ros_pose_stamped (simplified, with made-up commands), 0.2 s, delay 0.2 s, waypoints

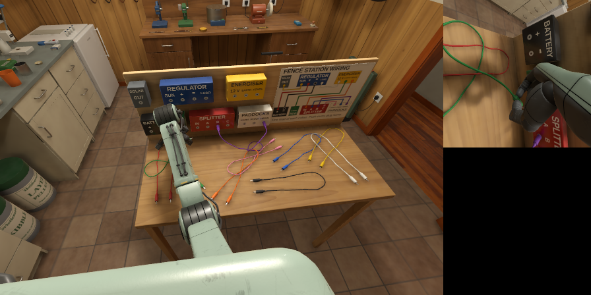R -38 707 99, 51 8 -86, -53 82 -24, 0, tips 22 42 129, 24 69 130, 8 53 79, -13 50 70. Base. Head 83 48. Camera 39 79 742, 8 66 -74, 99 -12 0
pose: {position: {x: -0.0382, y: 0.7073, z: 0.0988}, orientation: {x: -0.299, y: 0.916, z: -0.043, w: 0.264}}
gripper: {position: 0.0002}
thumb: {thumb_x: 0.0221, thumb_y: 0.0417, thumb_z: 0.1287}
index: {index_x: 0.0244, index_y: 0.0687, index_z: 0.1304}
middle: {middle_x: 0.0081, middle_y: 0.0532, middle_z: 0.0787}
ring: {ring_x: -0.0133, ring_y: 0.0500, ring_z: 0.0702}
base: {forward: 0.0000, left: 0.0000, turn_left: 0.000}
head: {pan: 1.452, tilt: 0.839}

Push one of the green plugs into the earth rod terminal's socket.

pose: {position: {x: -0.0510, y: 0.7103, z: 0.1006}, orientation: {x: -0.339, y: 0.902, z: -0.050, w: 0.262}}
gripper: {position: 0.0000}
thumb: {thumb_x: 0.0224, thumb_y: 0.0451, thumb_z: 0.1273}
index: {index_x: 0.0247, index_y: 0.0657, index_z: 0.1290}
middle: {middle_x: 0.0081, middle_y: 0.0528, middle_z: 0.0789}
ring: {ring_x: -0.0133, ring_y: 0.0510, ring_z: 0.0692}
